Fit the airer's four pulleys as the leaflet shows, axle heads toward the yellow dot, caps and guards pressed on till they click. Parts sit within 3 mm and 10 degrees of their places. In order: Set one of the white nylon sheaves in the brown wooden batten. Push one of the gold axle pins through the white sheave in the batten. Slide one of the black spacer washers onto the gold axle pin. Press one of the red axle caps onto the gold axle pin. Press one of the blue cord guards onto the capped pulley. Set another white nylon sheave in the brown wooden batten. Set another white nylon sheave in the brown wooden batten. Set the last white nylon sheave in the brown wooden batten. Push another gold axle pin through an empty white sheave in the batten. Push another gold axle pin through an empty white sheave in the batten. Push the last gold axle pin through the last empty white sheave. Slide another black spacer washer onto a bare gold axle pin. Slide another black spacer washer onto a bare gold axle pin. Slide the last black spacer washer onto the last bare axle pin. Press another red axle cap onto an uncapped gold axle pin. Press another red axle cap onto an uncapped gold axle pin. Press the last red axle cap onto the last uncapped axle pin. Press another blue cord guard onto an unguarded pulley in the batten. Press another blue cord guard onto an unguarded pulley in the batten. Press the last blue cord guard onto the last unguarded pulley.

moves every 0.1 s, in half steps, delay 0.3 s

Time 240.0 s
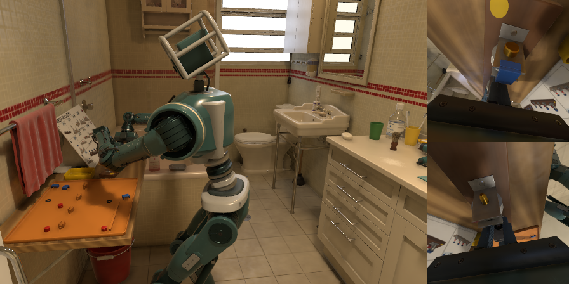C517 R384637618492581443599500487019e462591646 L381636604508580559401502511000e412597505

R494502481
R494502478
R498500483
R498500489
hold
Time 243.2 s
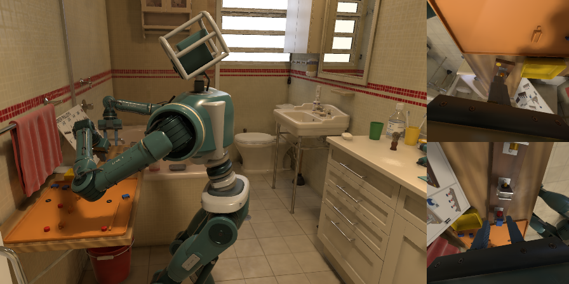C517 R377617600509593466597500525036e443581637 L382618556507580560401501511000e406604463

R480502454519468510500 L506494390
R480504451518468511500 L506494387
R483506451518468514500 L503496393
R484506452516468515500 L502498404
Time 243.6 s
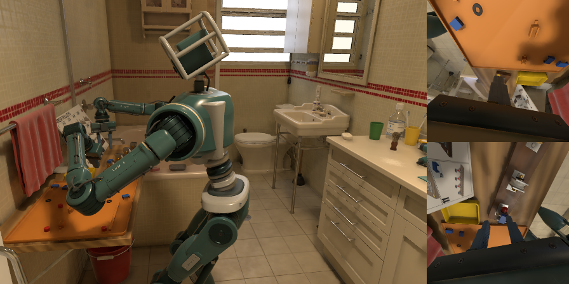C517 R373618590509598482588500547036e436578629 L383615533507580560401501511000e411604443

R484506452516468515500 L502498428
R483506454516468515500 L503496452
R480506456515468516500 L501496477
R480506456513468518500
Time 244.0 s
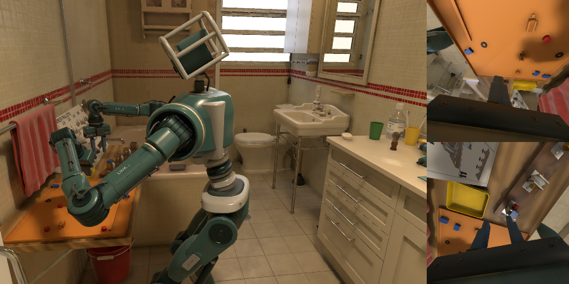C517 R370619580502600496574501567036e430577622 L384614511507580560401501511000e421600424

R480506456510468518500
R481504455510468518500
R480506454510468520500
R478506455509468522500
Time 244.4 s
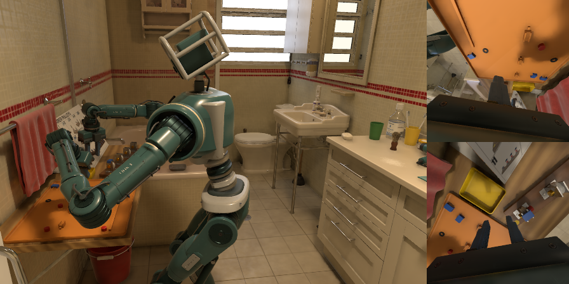C517 R365620570490599506556501583036e426576616 L385614507508580560401502511000e424598419

R480506456507468520500
R481506455505468520500
R483504454503468521500
R483504454503468521500
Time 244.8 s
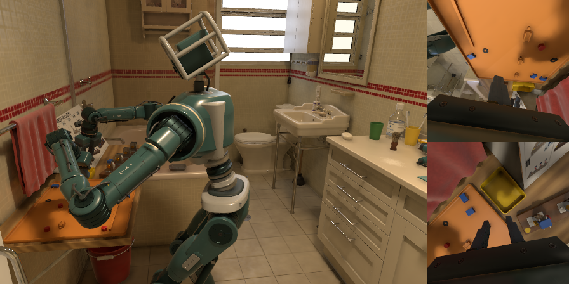C517 R361622561473596509534501594036e424575611 L385614507508580559401502511000e424598419

R483502454503468521500
R483504454502468523500
R481504452499468523500
R481506452497468521500
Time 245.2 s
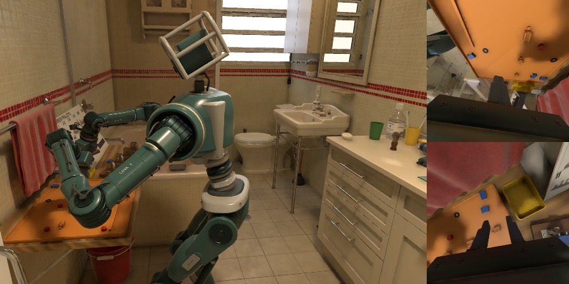C517 R357623551457590504511501599036e424576609 L385614507508580559401502511000e424598420

R483508451497468521500
R484508452496468522500
R483508454493468522500
R480508456492468521500
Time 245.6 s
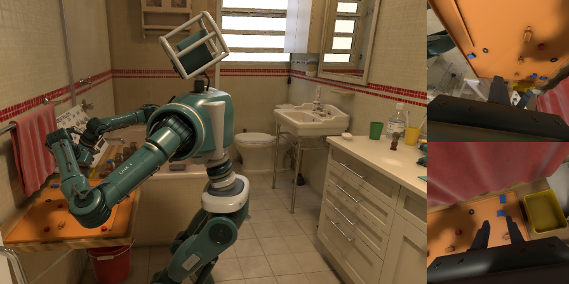C517 R353624541444582492487501599036e424578608 L385614507508580560401502511000e424598420

R480510456492468521500
R481516455492466521500
R481524452490466519500
R478530452489470518500
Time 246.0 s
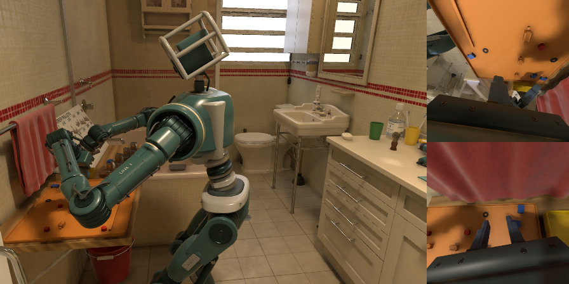C517 R348626532436572474463502593036e424582607 L385614507508580559401502511000e424598420

R471542456491476514500
R465550461492482510500
R469544471
R477534480
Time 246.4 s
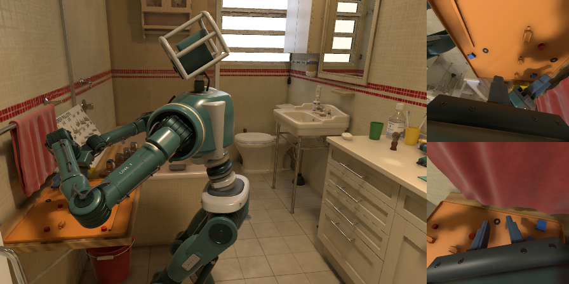C517 R344632522435560454443501582036e425587605 L385614507508580559401502511000e424598420

R488518489
hold
hold
hold
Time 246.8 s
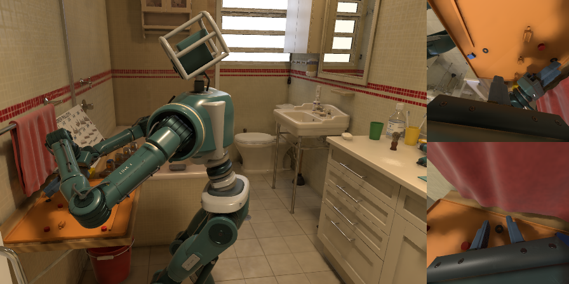C517 R338640516436557449438501578036e424591595 L385614507508580559401502511000e424598420

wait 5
R501508499
R501516499e500502494
R501520499
R501516499
R501512499
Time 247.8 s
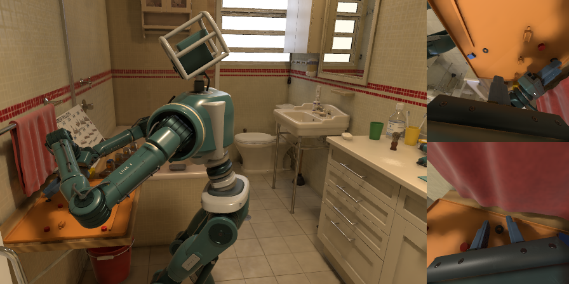C517 R338641516436557449438501579036e424591594 L385614507508580560401502511000e424598419

hold
hold
hold
R501504501
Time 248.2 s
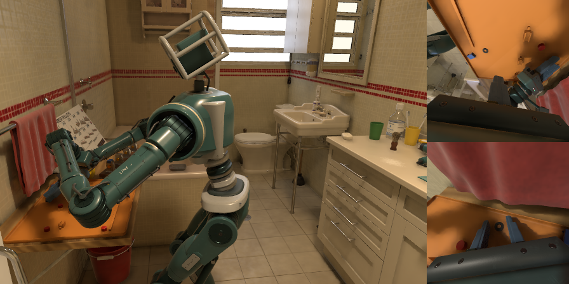C517 R338645515436557449438501579036e424593593 L385614507508580560401502511000e424598419

R501508501500498500481
hold
hold
hold
hold
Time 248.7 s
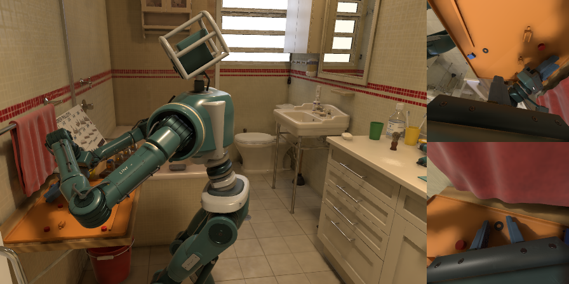C517 R338645515436557448438501578036e424593593 L385614507508580560401502511000e424598419

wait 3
R500488500
R503472503
R516450518501506499500
R532442533505510493500 L500500500
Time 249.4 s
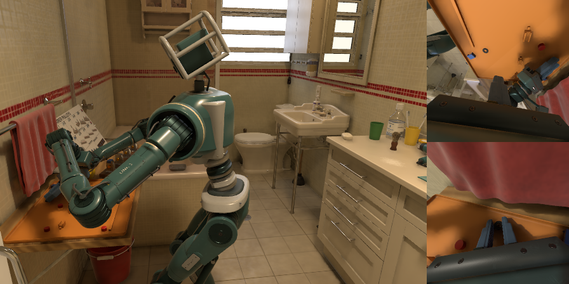C517 R338645515436557448437501578019e424593593 L385614507508580560401502511000e424598419

R532452539508518488500
R525468537509526484500
R517478533511530482500
R515482535511532479500e490472498
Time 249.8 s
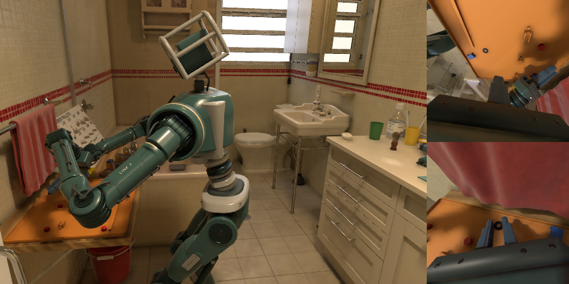C517 R341636519436559451440501580019e425590600 L385614507508580560401502511000e424598419

R517484531508532479500
R520484531508530479500
R518484532508530479500
R517484533507530478500
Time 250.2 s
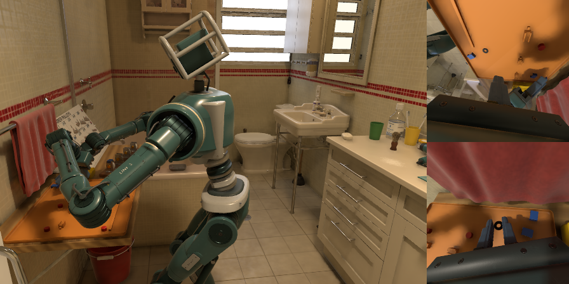C517 R346631527436571470459501591019e424586603 L384614507508580560401502511000e424598419

R517486533504530478500
R517486531503530479500
R517484531503530479500
R515484532501530477500
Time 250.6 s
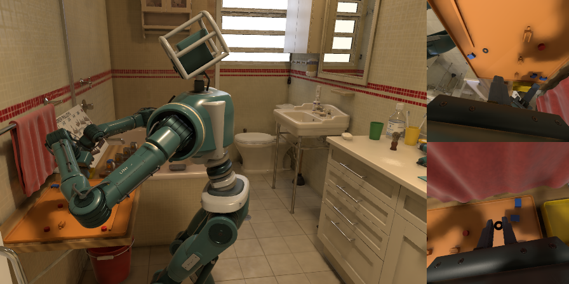C517 R350627534443581488480501598019e422581602 L385614507508580560401502511000e424598419

R517484533500530476500
R519484536498530477500
R518484535497530479500
R515488535497530479500
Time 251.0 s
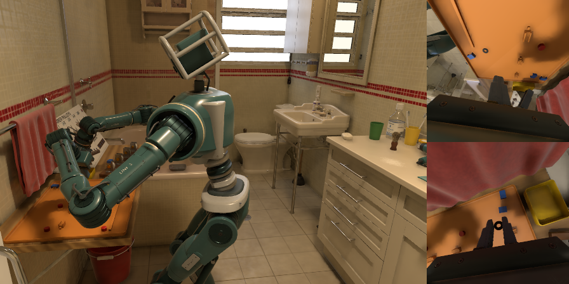C517 R354623540455589500503501600019e421578600 L385614507508580560401502511000e424598419

R514488533495530480500
R515488532494528481500
R511488525495520486500
R506492516496514490500
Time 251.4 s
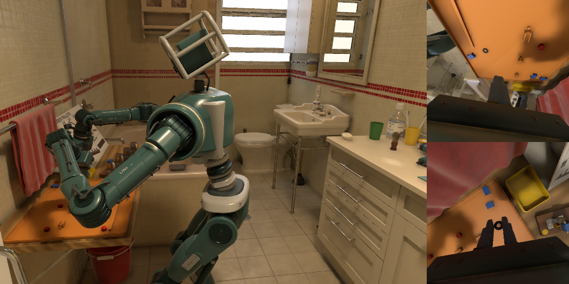C517 R358620548471596506525501597019e421575600 L385614507508580560401502511000e424598419

R504496507
hold
hold
hold
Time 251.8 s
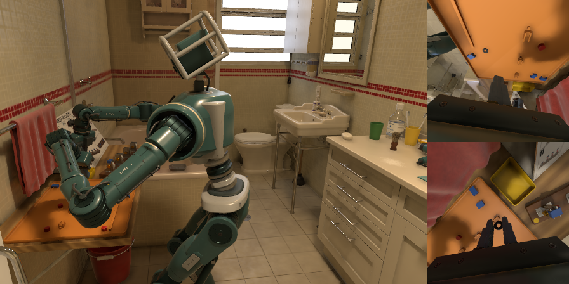C517 R360618553483598506540501591019e421574601 L385614507508580560401502511000e424598419

B501498498
B503493495
B507486489
B510479484
B513473479
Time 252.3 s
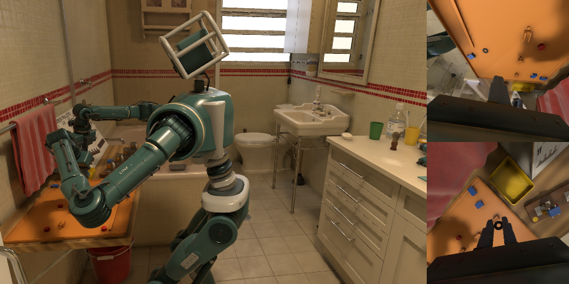C517 R361618553484598506541501591019e421574602 L384614507508580560401502511000e424598420

B514469476
B515466474
B516466474
B516467474
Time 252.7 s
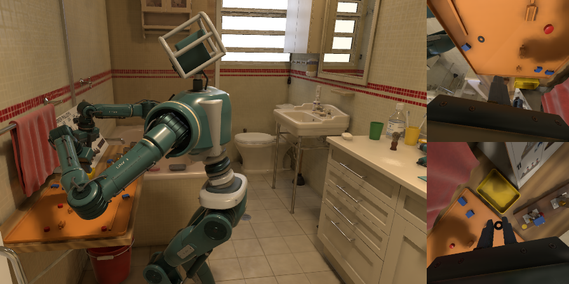C517 R360618568484598507545501589019e423574614 L382614521511580559401502515000e417598432

B514469476
B512473479
B510478483
B507485488
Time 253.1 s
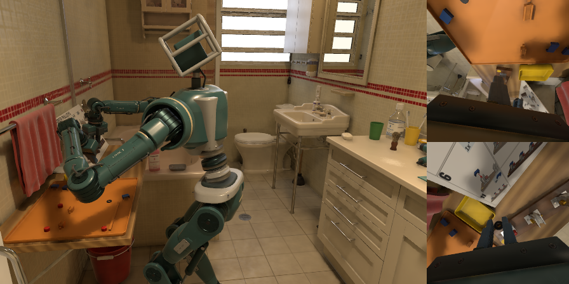C517 R361618594484598508552501585019e426574635 L379614545515580558403502523000e407598454

B504492494
hold
hold
hold
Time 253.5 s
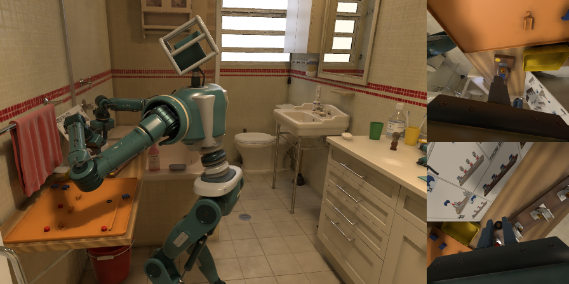C517 R362618612485598509556501583019e430574649 L378614562518580557404502528000e401598469

hold
hold
R504500504497504497500
R509500510495510494500
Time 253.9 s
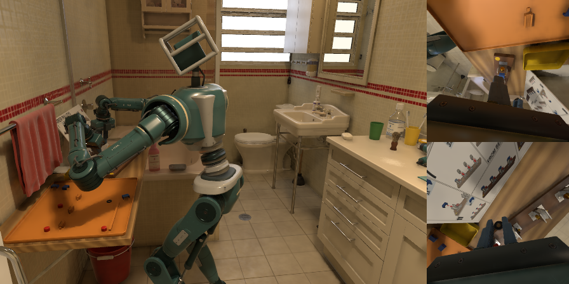C517 R363618612485598509557501582019e430574649 L378614563518580557404502528000e401598470

R515502519492520488500
R520502525489526485500 L500500503
R523502528485530484500 L501502513
R524502530484530485500 L503502530497498500500
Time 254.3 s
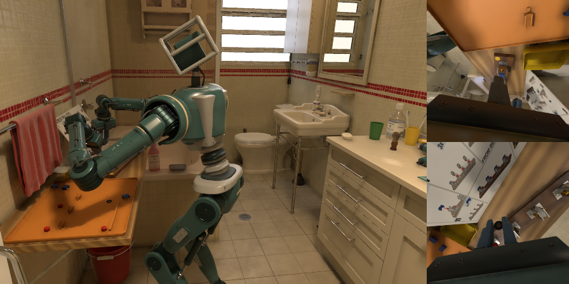C517 R364618614488599507561501579019e431574650 L378614563518580557404502528000e401598470

R524502532484532485500 L504506555496496501500
R525502534482532486500 L507510577494494503500
R525502534481530488500 L508510590491492502500
R525502534481530488500 L509508594491492502500
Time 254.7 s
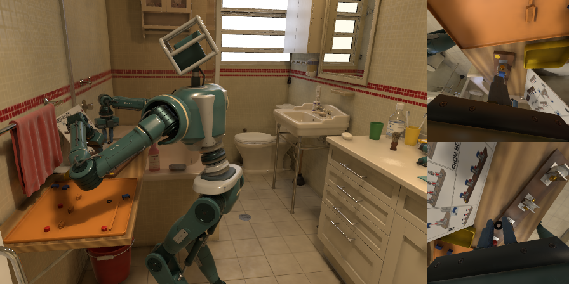C517 R369618620500600498577501564019e433576653 L378614567518581556404502527000e400599473

R524502532481530488500 L510506595491492502500
R524500532479532489500 L510506595493492504500
R524502530479530492500 L507504598493492504500
R524500530478530493500 L507504601493492501500
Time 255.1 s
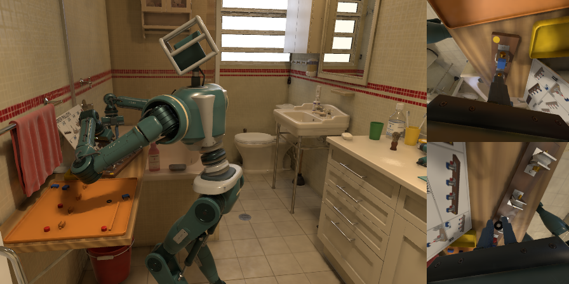C517 R374618627508598483590501544019e437579660 L380617587514584552403502522000e393602490

R524502530478532493500 L509504600493492501500
R522502531478532496500 L513508596493492501500
R523504528479530497500 L511514593494492503500
R523506528479530497500 L505520587494492503500
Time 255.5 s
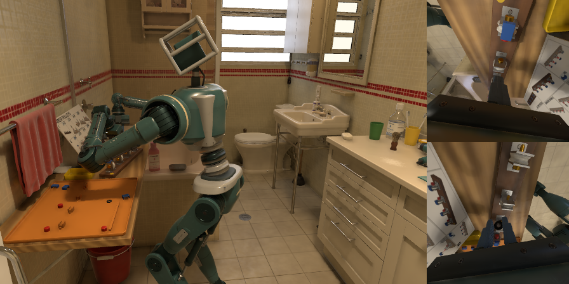C517 R379618633508594466597500522019e444583667 L381618608510587548401502517000e389601512

R523512528477530499500 L503528557
R520520528479528500500 L501528526499498501500
R515530519486520499500 L501520504
R507532510493510501500
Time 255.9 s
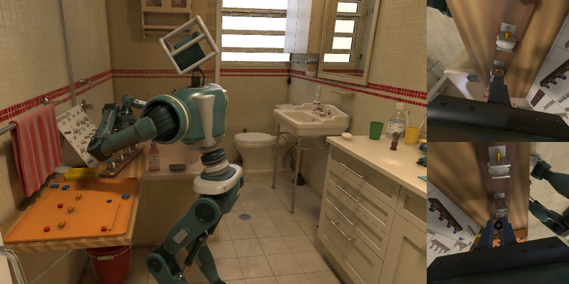C517 R384619639500587450600500499019e454587674 L383621627506590543401501511000e390597531

R501522501
R500508500
hold
hold
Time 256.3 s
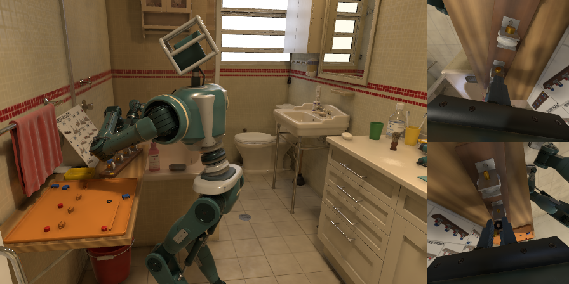C517 R386625643492582443599500487019e463593678 L384624628506590543401501511000e392598534

hold
hold
R500498497 L499500499
hold
L499500499
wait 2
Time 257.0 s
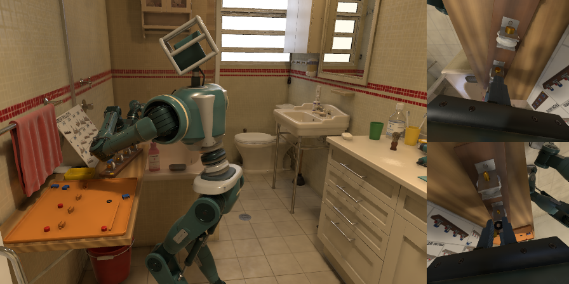C517 R386625643492582443599500487019e463593678 L383624628506590543401501511000e392598534

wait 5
R500510500 L502510496
R501520499 L502520493
R500534497499500499500 L502534493
R500540497497500500500 L502540496
R503540497 L500540500
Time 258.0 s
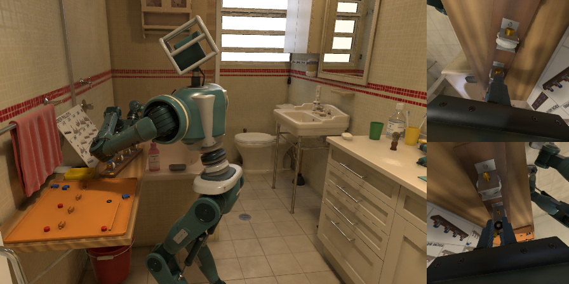C517 R386627643493582443599500487019e463593678 L384626628506590543401501511000e392599534

R504534499 L500534503
R503524500 L503524506
R503516500 L502512509
R500508500 L503504506
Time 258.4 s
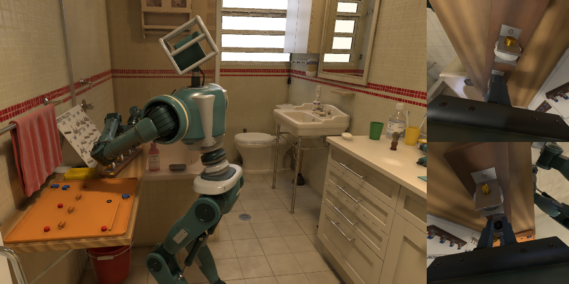C517 R387634642493581442599500487019e464596677 L384634627506590543401501511000e393602532

R500504500
hold
hold
R499496493
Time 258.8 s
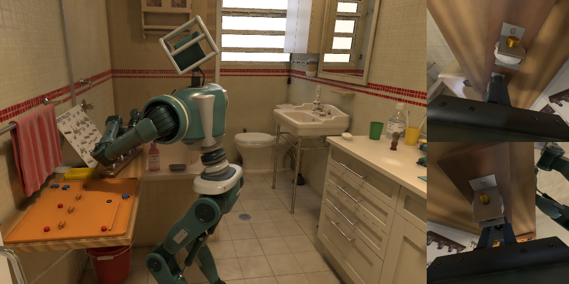C517 R387638642493581442599500487019e465598677 L384636628506590543401501511000e394603533

R497494484
R495496483
R495498486
R498500491
R500500497
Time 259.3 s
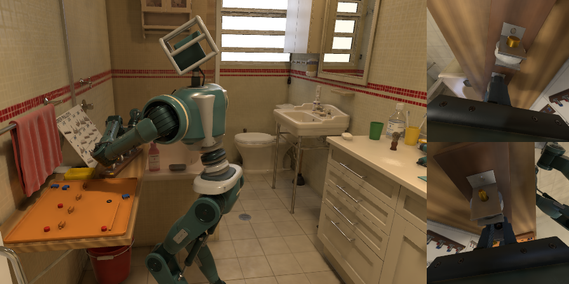C517 R387637640493581442599500487019e464598676 L384636628506590543401501511000e394603533

hold
hold
R500500500500500500512 L499488496
R501498501 L498470489
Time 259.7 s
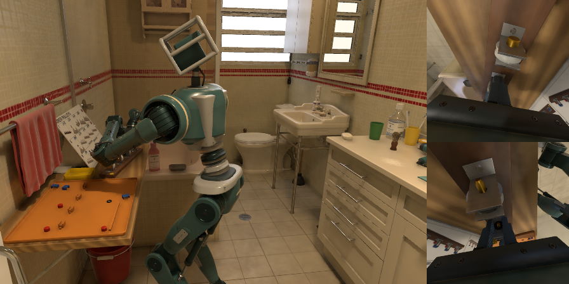C517 R386637638493581442599500487019e464598676 L384636628506590543401501511000e394603533

R500486506 L497442484
R500470508 L497424479
R500442503501498499500 L490436450
R502422490504494499500 L483462416
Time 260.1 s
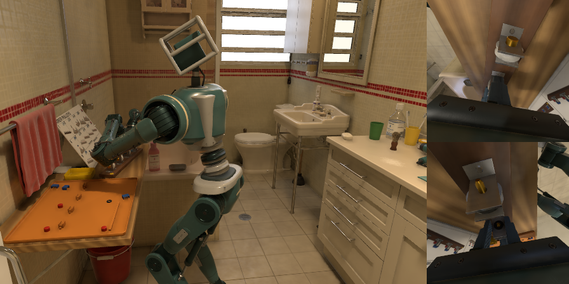C517 R386637638493581442599500487031e464598676 L384633627506590543401501511000e393603532

R504428472510482499500 L482484390
R508448458516472499503 L484494383
R507466451518468500500 L486496386
R504478448518466502495 L488496387
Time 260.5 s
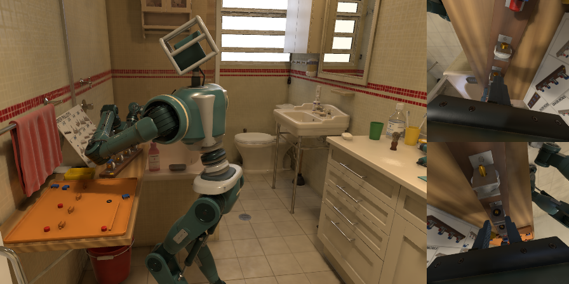C517 R386626639494582443599500489031e462593677 L382620617505590543401501511000e389599524

R504488448518466502500 L487494390
R506494449518466502500 L487492390
R505498452518468505500 L489490392
R505500455517468507500e471480480 L489490392
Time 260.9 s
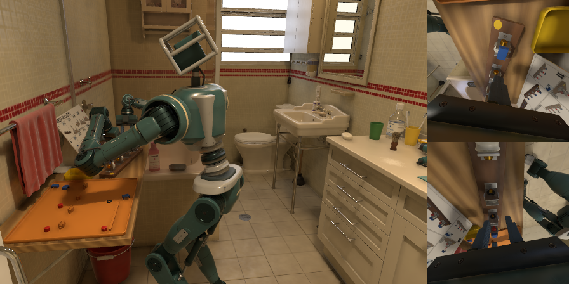C517 R388617629505589454599500511029e454588674 L379619592505590544401500511000e390601501

R507502454517468507500e471476480 L486490389
R507502454518468508500e471472480 L483490389
R507504451516466509500e474472480 L482490393
R507506451515466511500e473476476 L486490400
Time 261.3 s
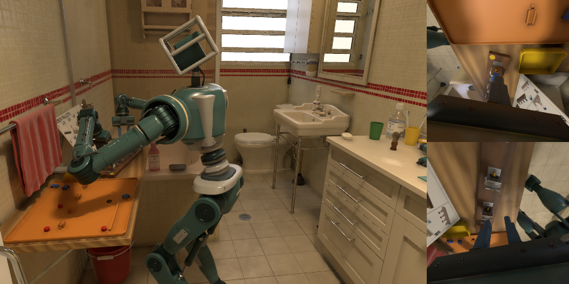C517 R389617619512594468594500535029e446584669 L376617569505590543401501511000e395598480

R507506451515468511500 L490494423
R506504449514468512500 L494498449
R506502449514468512500 L497500476
R506502449512468513500
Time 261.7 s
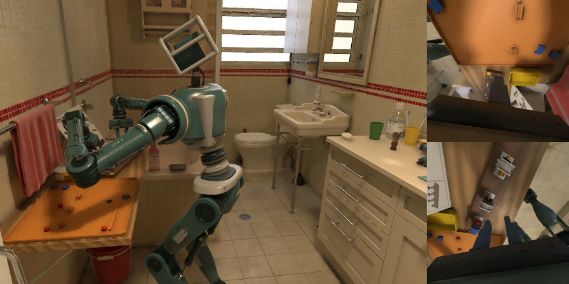C517 R391618609511598483582500557029e440579664 L373614546505590543401501511000e404590460

R508504452511466515500
R507506454511466515500
R508506452511468515500
R508504449509468516500
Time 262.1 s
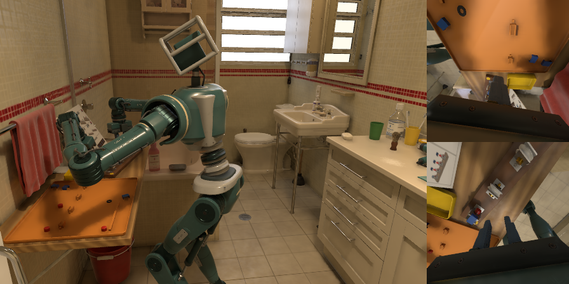C517 R392618598505600496566500575029e435577657 L372614539506590543401501511000e408586455

R507504451508468517500
R505504452506468519500
R507504451506466519500
R507506451505466517500
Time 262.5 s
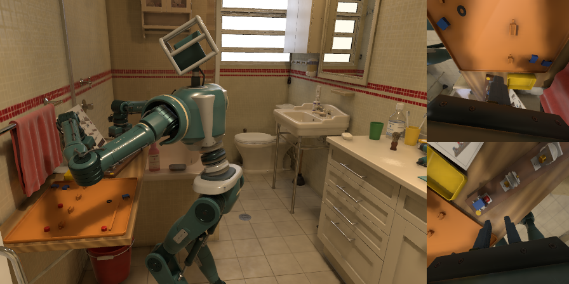C517 R394620588493600503545500589029e431575651 L372614539506590543401501511000e408586455

R506506449503468519500
R507506451503468519500
R508504449500468518500
R510504451500466518500
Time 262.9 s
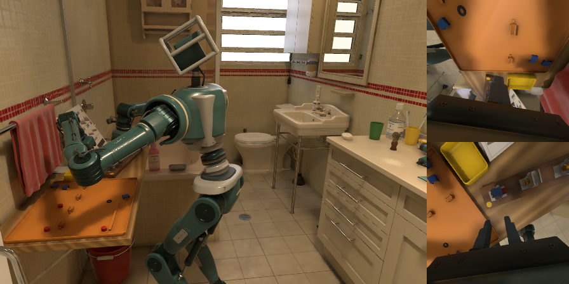C517 R395621578479598504522501598029e429574645 L372614539506590543401501511000e408586455

R510506451498466518500
R507504451498468518500
R505504452496468520500
R507502451495466518500
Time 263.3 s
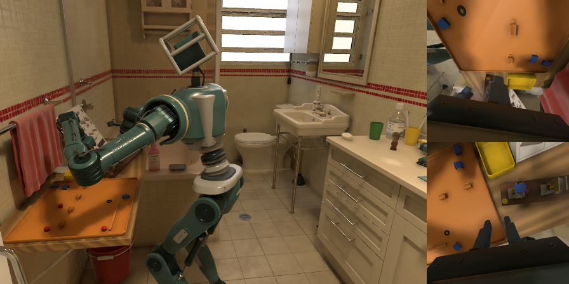C517 R396622567465594499498500600029e427574641 L372614539506590543401501511000e408586455

R508502452493466517500
R508502449493468517500
R508504449492468518500
R510506451491468516500
